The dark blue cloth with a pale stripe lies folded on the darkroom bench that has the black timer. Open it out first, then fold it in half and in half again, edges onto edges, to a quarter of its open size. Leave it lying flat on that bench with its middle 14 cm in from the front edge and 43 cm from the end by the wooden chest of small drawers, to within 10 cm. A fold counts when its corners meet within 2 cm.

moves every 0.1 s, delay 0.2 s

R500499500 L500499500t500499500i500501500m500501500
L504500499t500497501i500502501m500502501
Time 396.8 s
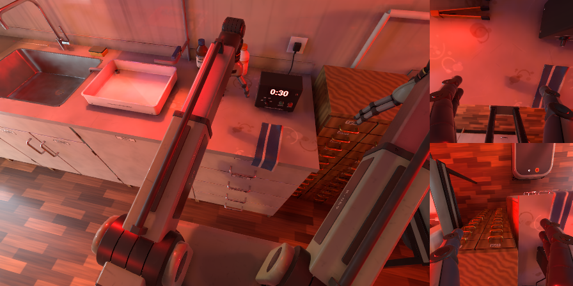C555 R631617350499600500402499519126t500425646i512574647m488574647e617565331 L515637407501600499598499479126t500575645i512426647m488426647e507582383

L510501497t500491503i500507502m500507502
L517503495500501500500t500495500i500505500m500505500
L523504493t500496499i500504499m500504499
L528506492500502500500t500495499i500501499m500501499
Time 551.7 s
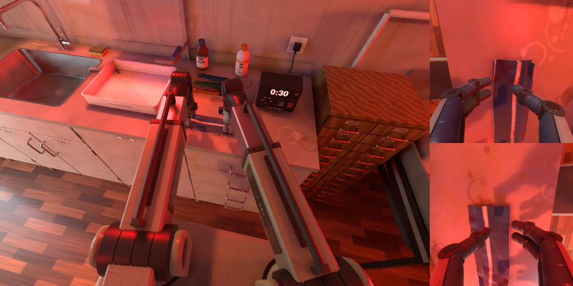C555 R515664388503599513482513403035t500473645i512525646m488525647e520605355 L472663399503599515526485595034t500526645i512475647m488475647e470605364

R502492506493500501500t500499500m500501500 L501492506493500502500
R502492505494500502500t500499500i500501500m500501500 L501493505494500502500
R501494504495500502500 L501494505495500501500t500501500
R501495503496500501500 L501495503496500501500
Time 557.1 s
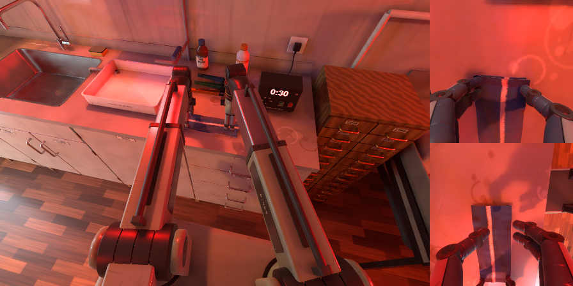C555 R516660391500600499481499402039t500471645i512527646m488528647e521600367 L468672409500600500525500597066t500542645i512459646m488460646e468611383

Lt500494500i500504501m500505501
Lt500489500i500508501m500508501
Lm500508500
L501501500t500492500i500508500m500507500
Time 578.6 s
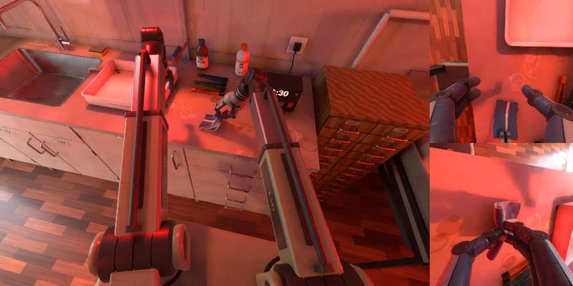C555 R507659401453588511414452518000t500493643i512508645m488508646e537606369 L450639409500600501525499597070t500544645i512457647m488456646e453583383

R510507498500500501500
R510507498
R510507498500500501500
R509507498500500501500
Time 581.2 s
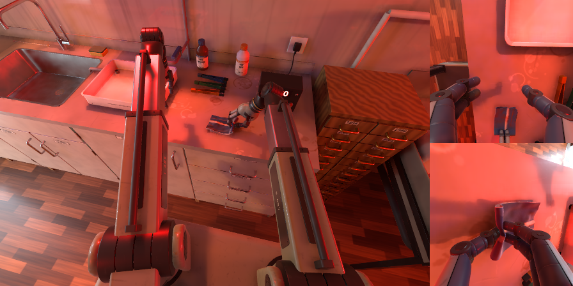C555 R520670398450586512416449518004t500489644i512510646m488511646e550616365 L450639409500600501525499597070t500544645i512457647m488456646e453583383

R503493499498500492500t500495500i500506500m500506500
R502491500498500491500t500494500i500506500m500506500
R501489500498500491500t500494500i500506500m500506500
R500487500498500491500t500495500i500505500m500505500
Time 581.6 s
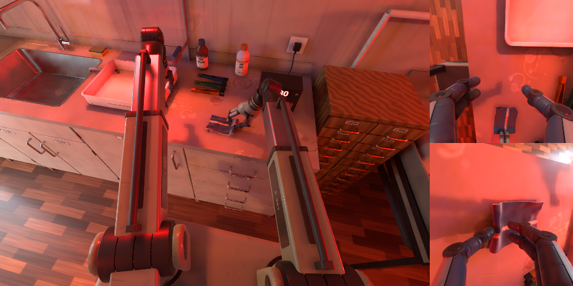C555 R521668398457590510412455519023t500479645i512519646m488519646e548612366 L450639409500600501525499597070t500544645i512457647m488456646e453583383

R500487500498500490500t500495500i500506500m500505500
R499487500498500490500i500504500m500504500
R498488500498500490500t500496500i500504500m500504500
R496488500498500490500
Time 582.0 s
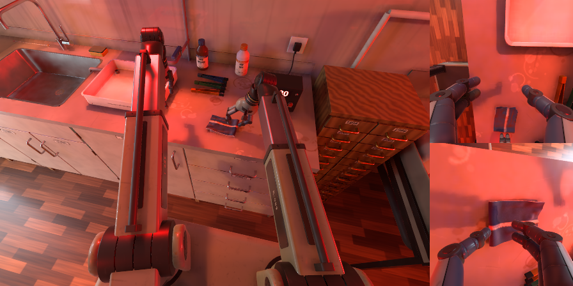C555 R522664398467594508408466520035t500473645i512526646m488526647e543607367 L450639409500600501525499597070t500544645i512457647m488456646e453583383

R495488501498500490500t500497500i500503500m500503500
R493489502497500490500
R493489502497500490500t500497500i500503500m500503500
R492490502498500491500
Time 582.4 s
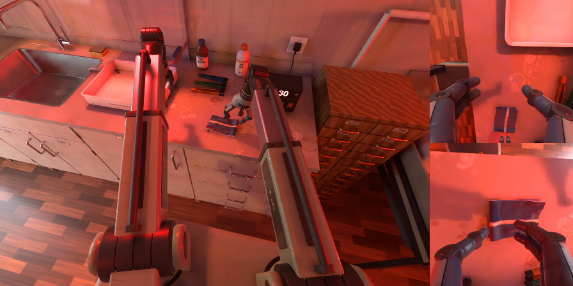C555 R521661398479598506405478520043t500469645i512530646m488529647e536602369 L450639409500600501525499597070t500544645i512457647m488456646e453583383

R492490501499500492500t500497500i500503500m500503500
R491492501499500492500
R491493501498500493500t500498500i500502500m500502500
R492494502498500494500
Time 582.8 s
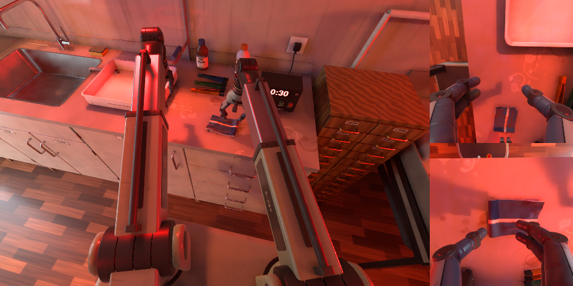C555 R519657399490599503403490521049t500466645i512532646m488532647e528598372 L450639409500600501525499597070t500544645i512457647m488456646e453583383

R493495501499500495500
hold
R498498500500500498500
hold
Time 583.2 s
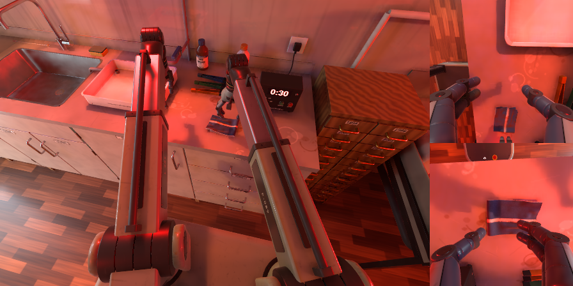C555 R516656399498600501402498521052t500465645i512534646m488534647e522596374 L450639409500600501525499597070t500544645i512457647m488456646e453583383

hold
hold
R502500499 L504502503500500498500t500497500i500502500m500502500
R504500499 L507506507499500496500t500494500i500505500m500505500
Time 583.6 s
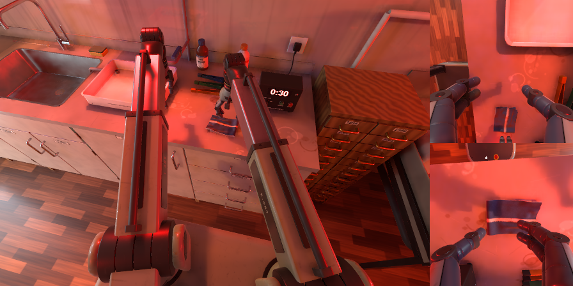C555 R515655399500600501402500521052t500465645i512534646m488534647e521596374 L450639409500600501525499597070t500544645i512457647m488456646e453583383

R506501498 L511510510499500495500t500498500i500501500m500502500
R507501498 L513511511499501494500t500495500i500504500m500504500
R507502497 L515512512499501493500t500498500i500501500m500501500
R507502497 L517513512499501492500t500495500i500504500m500504500
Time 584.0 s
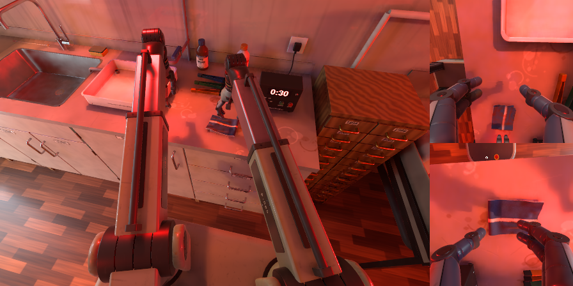C555 R517656399500600501402500521052t500465645i512534646m488534647e521596374 L453641411505600500525498597063t500540645i512459647m488459646e453585386

R508503497 L520515513498501491500t500499500i500501500m500501500
R509504497 L523515513498501490500t500496500i500504500m500504500
R510504497 L525516514498501489500t500499500i500501500m500501500
R510505496 L526516514498501489500t500496500i500504500m500503500
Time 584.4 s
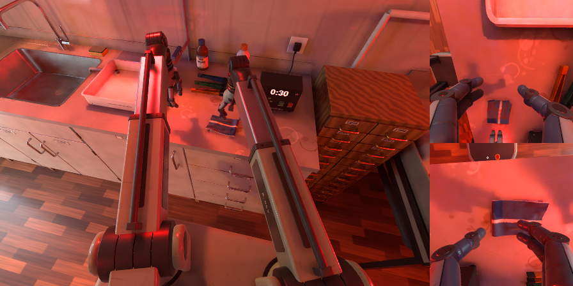C555 R519657398500600501402500521052t500465645i512534646m488534647e524597372 L459647416515599498526498596057t500536645i512462647m488462647e453589391

R509505496 L527516514498501489500i500505500m500505500
R509505496 L527516514498501489500t500495500i500505500
R508505497 L527515513498501489500t500496500i500505500m500505500
R508505496 L527514512498501489500t500495500i500505500m500505500
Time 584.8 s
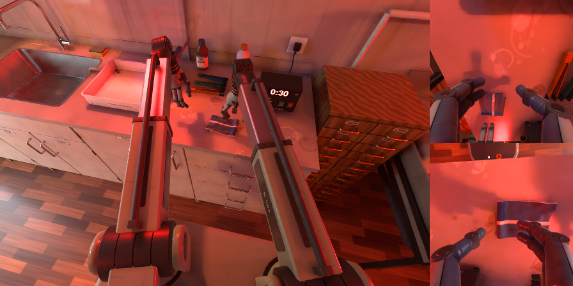C555 R522659397500600501402500521052t500465645i512534646m488534647e526599371 L469653421528596495527497596050t500533645i512466647m488466647e454596398

R508505496 L529514511499501490500t500496500i500506500m500505500
R508505497500501500500 L530513510499500490500t500495500i500506500m500505500
R508505497500502500500 L530513508499500491500t500496500i500506500m500505500
R508505497500502500500 L529511507499500491500t500495500i500506500m500505500
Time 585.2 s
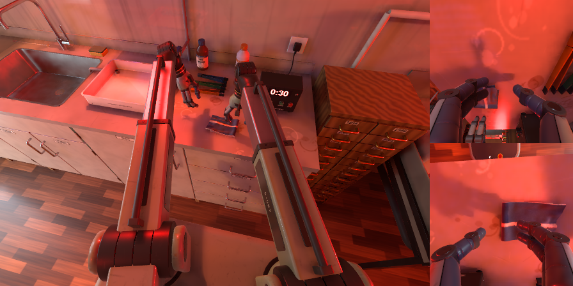C555 R525661396500600501402500521052t500465645i512534646m488534647e529601370 L479658425540592493528496596039t500528645i512472647m488471647e456602404

R507506497500503500500 L527510506499501492500m500505500
R506506497500503500500 L525509506499501493500t500496500i500505500m500505500
R505506498500503500500 L523508505499500493500t500499500i500501500m500502500
R505505498500502500500 L522507503499500494500t500496499i500504499m500502499
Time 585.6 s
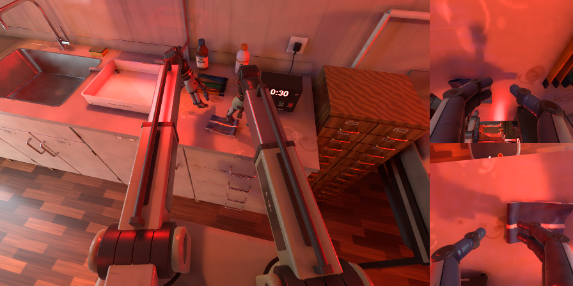C555 R528663395500600501403500524052t500465645i512534646m488534647e531602369 L489663428549587491528494596028t500523645i512478647m488477647e460609407

R504505498500502500500 L520506502499500495500t500498500i500503500m500504500
R504504499500502500500 L517504502499500496500t500498499i500503499m500502499
L511502502500500497500t500495499i500504499m500504499
Lt500499500i500501500m500501500
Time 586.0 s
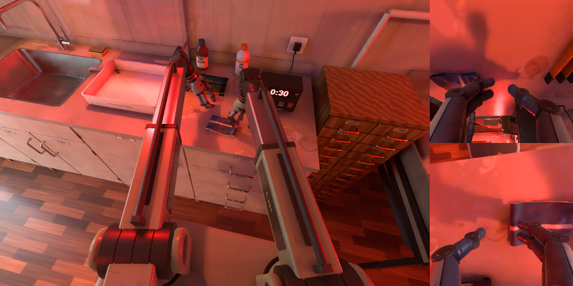C555 R529665394500600501404500527052t500465645i512534646m488534647e532604368 L497665429555583490528494596021t500519645i512482647m488480646e464613410

Lt500497500i500503500m500502500
R500500499 Lt500502501i500499501m500500501
hold
hold
hold
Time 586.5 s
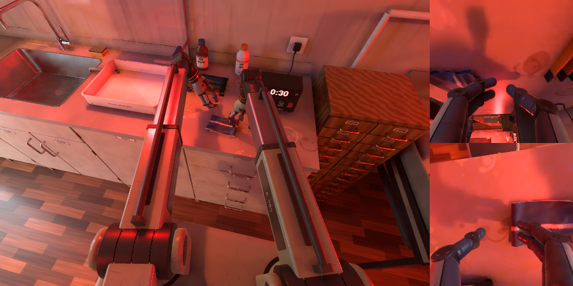C555 R530666394500600501404500528052t500465645i512534646m488534647e533605368 L499666430556582490528493596016t500517645i512484646m488482646e465614410

R500500501 Li500499500
R501500502
R501501503
R501502503
R500503502
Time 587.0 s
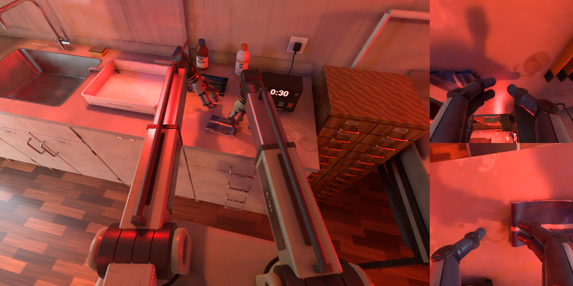C555 R530666395500600501404500528052t500465645i512534646m488534647e533605369 L499666430556582490528493596019t500519645i512482647m488482646e465614410

R500503502
R500503502
R500503503
R501503502
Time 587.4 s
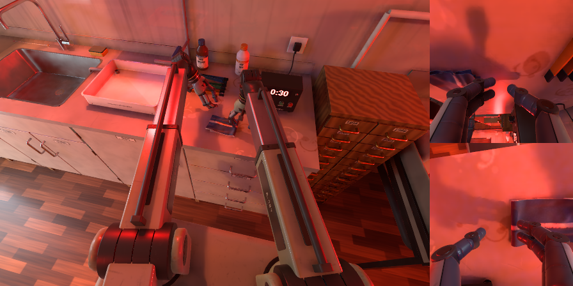C555 R530668396500600501404500528052t500465645i512534646m488534647e533606370 L499666430556582490528493596019t500519645i512482647m488482646e465614410

R501504501
R502503500
R503503499
R504502499
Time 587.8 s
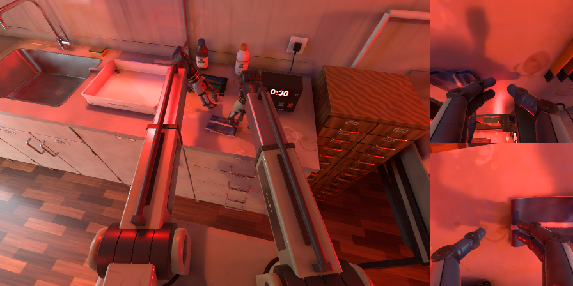C555 R530669396500600501404500528052t500465645i512534646m488534647e533608371 L499666430556582490528493596019t500519645i512482647m488482646e465614410

R505502498
R505501498
R505501498
R504500499
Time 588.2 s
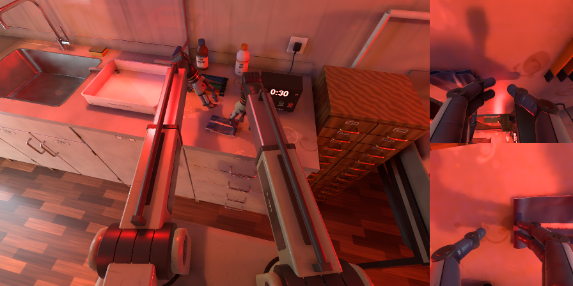C555 R531670396500600501404500528052t500465645i512534646m488534647e534609370 L499666430556582490528493596019t500519645i512482647m488482646e465614410

R504500499
R504500499
hold
hold
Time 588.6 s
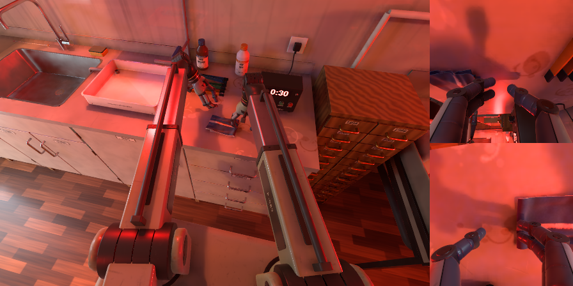C555 R533671396500600501404500528052t500465645i512534646m488534647e535609370 L499666430556582490528493596019t500519645i512482647m488482646e465614410

R501499500
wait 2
R500497500 L500499498499500501500t500502500i500499500m500499500
R500495500 L500499495498501502500t500503500i500497500m500497500
R499494501 L500498493498501503500t500503500
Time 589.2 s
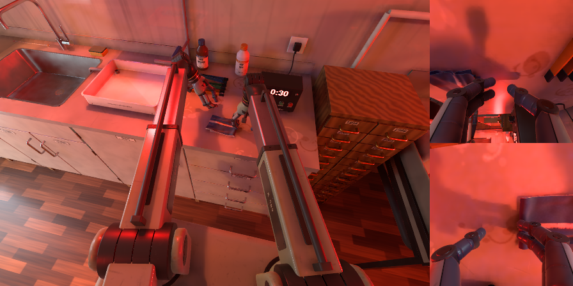C555 R533671396500600501404500528052t500465645i512534646m488534647e536609370 L499666430556582490528493596019t500519645i512482647m488482646e465614410

R498494501 L500498491498501504500t500504500i500496500m500496500
R497495502 L500497490497500505500i500497500
R496496502 L500498489496500506500t500505500i500495500m500496500
R495498502 L500498489496501506500
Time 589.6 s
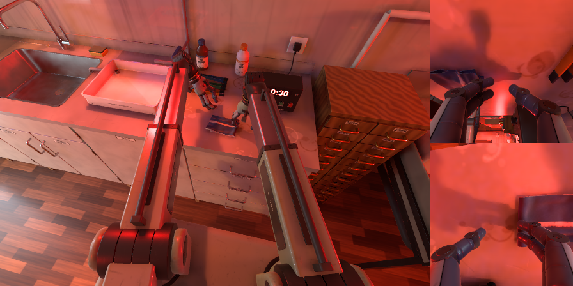C555 R533669396500600501404500528052t500465645i512534646m488534647e536608370 L498666428554583487529496596025t500522645i512479647m488479647e466614410

R494499502 L500498488496501506500t500505500i500495500m500495500
R493499503 L500498487496501506500
R492499504 L501498486496501507500t500505500i500495500m500494500
R492499504 L501498487496501507500m500496500
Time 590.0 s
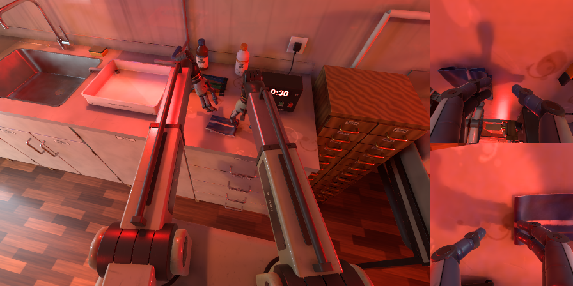C555 R531669397500600501404500528052t500465645i512534646m488534647e534607371 L498665424548586483529503596035t500527645i512475647m488475647e469612408

R492499504 L500499487496501507500t500505500i500495500m500495500
R493499504 L500500487496501507500t500503500
R494499504 L501502487496502507500t500504500i500495500m500496500
R494500503 L502503487496502506500m500497500
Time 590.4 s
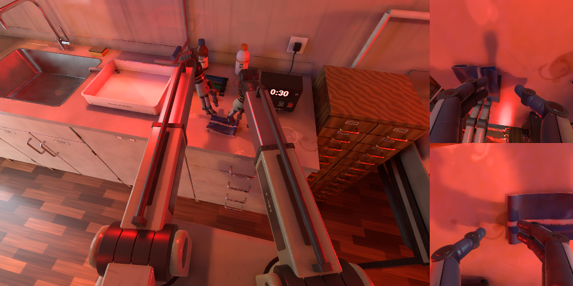C555 R528669399500600501404500528052t500465645i512534646m488534647e532607373 L498665419540589478530510595045t500532645i512470647m488470647e473610407

R495501503 L501505488497502506500t500504500i500496500m500496500
R495502502 L500506489497502505500
R496503502 L500506490498502505500t500503500i500497500m500497500
R496503501 L500505491498502504500
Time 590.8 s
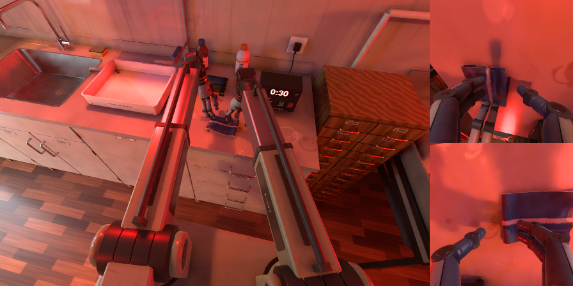C555 R526669400500600501404500528052t500465645i512534646m488534647e530608374 L498666415533591473531516594053t500536645i512465647m488466647e477611405

R497502501 L500504493498502504500m500498500
L500503495
hold
hold
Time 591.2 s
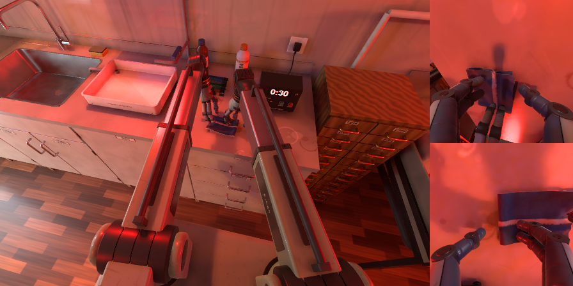C555 R525670401500600501404500528052t500465645i512534646m488534647e528609375 L498669411527592470532521593058t500538645i512463647m488463647e480612404

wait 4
L500499499
L500499498
L500500497
L499500497
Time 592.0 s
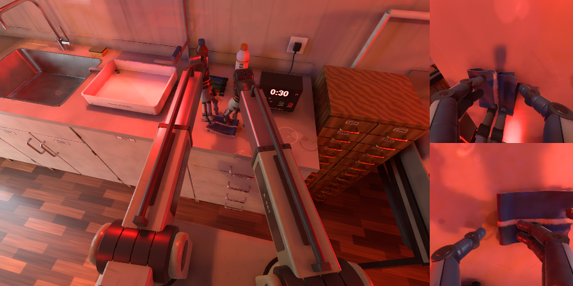C555 R525670401500600501404500528052t500465645i512534646m488534647e528609375 L498669411526592470532522592059t500538645i512463647m488462647e480613404

L499500496
hold
L500499497
L500499498
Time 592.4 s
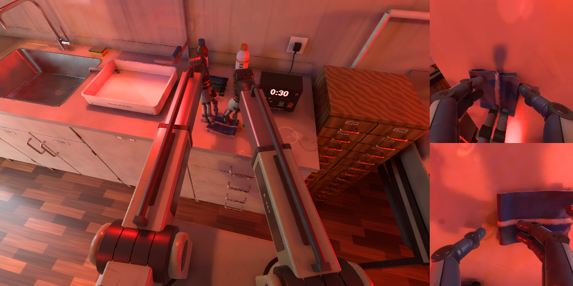C555 R525670401500600501404500528052t500465645i512534646m488534647e528609375 L498670410526592470532522592059t500538645i512463647m488462647e480613403

hold
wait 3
L500500500
L500501500
L500502500
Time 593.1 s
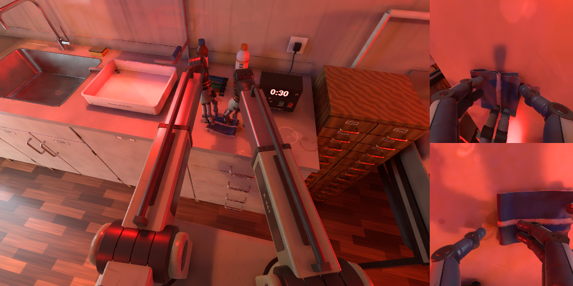C555 R525670401500600501404500528052t500465645i512534646m488534647e528609375 L497670409526592470532522592059t500538645i512463647m488462647e480613402

L500502499
hold
L501501499
L501502500
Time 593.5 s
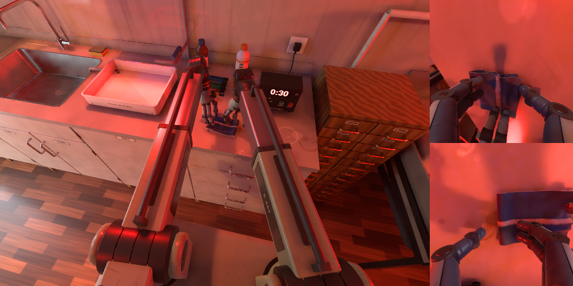C555 R525670401500600501404500528052t500465645i512534646m488534647e528609375 L497671409526592470532522592059t500538645i512463647m488462647e480614402

hold
L500501499
L500501499t500501501
hold
Lt500501501
hold
Lt500502500
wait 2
R500500500
R500501500
hold
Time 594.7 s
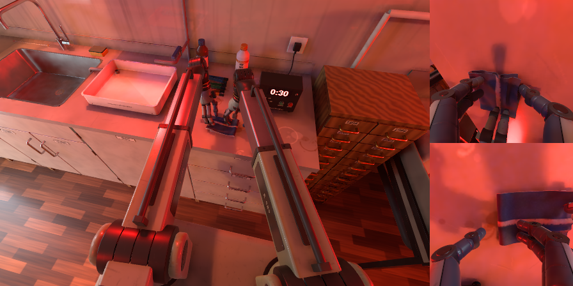C555 R525670401500600501404500528052t500465645i512534646m488534647e528609375 L497671409526592470532521592059t500538645i512463647m488462647e480614402

R500501500
hold
R501501500
R501501500 Lt500502501
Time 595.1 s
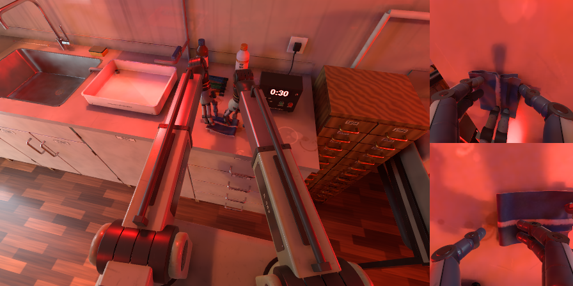C555 R525671401500600501404500528052t500465645i512534646m488534647e528609375 L497671409526592470532521592059t500538645i512463647m488462647e480614402

R501501500
R500501500
R500501500
R500501500
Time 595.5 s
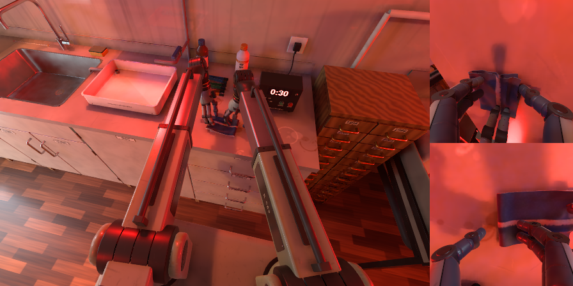C555 R525671401500600501404500528052t500465645i512534646m488534647e529610375 L497671409526592470532521592059t500538646i512463647m488462647e480614402

R501501500 Lt500503500
R502501500 L501501500
R503501499
R504501499
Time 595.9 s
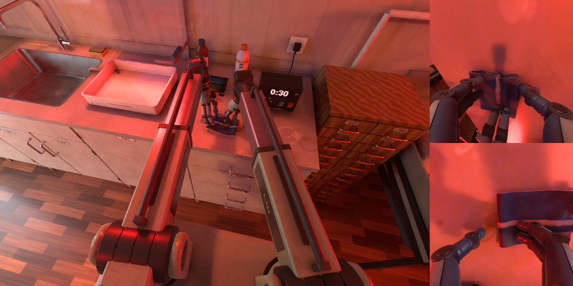C555 R525672401500600501404500528052t500465645i512534646m488534647e529610375 L497671409526592470532521592059t500539646i512463647m488462647e480614402

R504501499
R504501499
R504501499
R504501499
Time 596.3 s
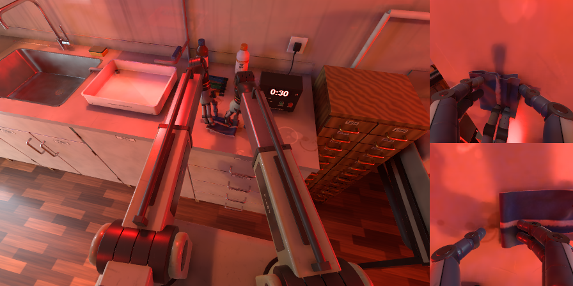C555 R526673401500600501404500528052t500465645i512534646m488534647e530611375 L497671409526592470532521592059t500538646i512463647m488462647e480614402

R504501499
R504501499
R504500499 L500502500
R505500499499500500500 Lt500503500
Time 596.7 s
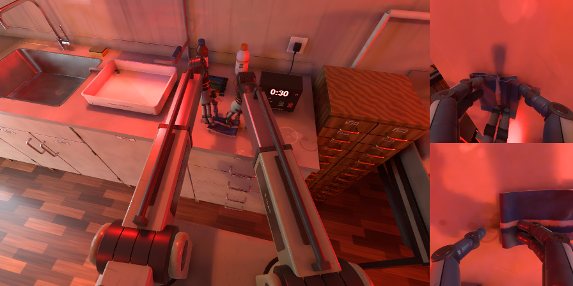C555 R527673400500600501404499528053t500465645i512534646m488535647e531611375 L497671409526592470532521592059t500539645i512463647m488462647e480614402

R505501499 L501501500
R505501499i500500501
hold
hold
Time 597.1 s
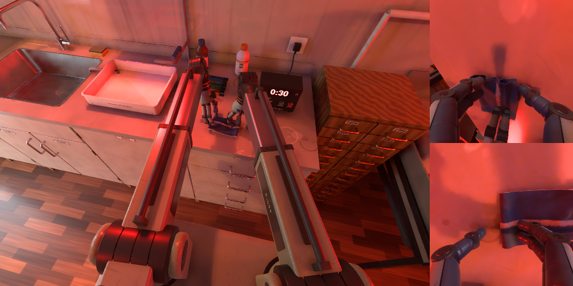C555 R529673400499600500404499527053t500465645i512535646m488535646e532611375 L497671409526592470532521592059t500539645i512463647m488462647e480614402

L500502500
Ri500498500
L500501500
Lt500503501
R501500500i500498500m500498500 L501500500500501501500
R501499500 L501498501501501502500
R501498500 L501496502502502503500t500500501i500501500m500501500
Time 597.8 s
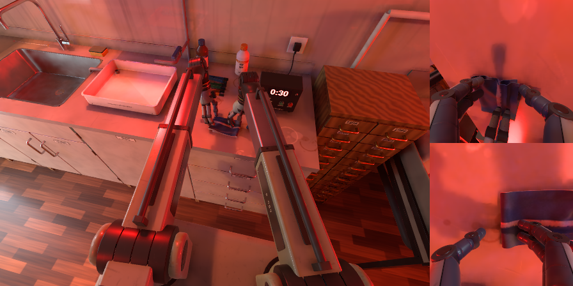C555 R529673400499600500404499527053t500465645i512535647m488535647e533611374 L497671409526592470532521592059t500539645i512463647m488462647e480614402

R500497500i500498499 L501493503502502504500t500499500
R499495500 L500492502503502504500i500502500
R499494500m500500501 L498493501504503504500t500494499i500505500m500504500
R499494499i500501500m500501500 L497495500505503504500t500498500i500501500m500501500
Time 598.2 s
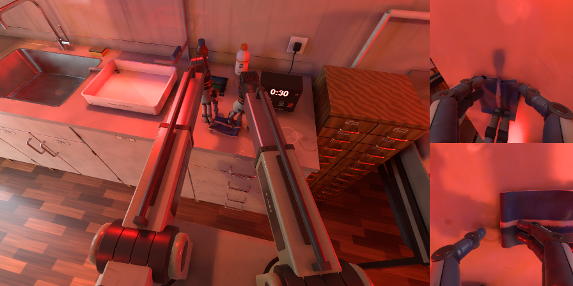C555 R529672400499600500404499527052t500465645i512533646m488534647e533610374 L497669410522593472534520592059t500539646i512463647m488463647e481612401

R500494499 L496498499505503504500t500495499i500504499m500504499
R500494499 L495499498506503505500t500498500i500502500m500501500
R500494499 L493499498506503505500t500495499i500504499m500504500
R500494499 L492499497507503505500t500499500i500501500m500501500
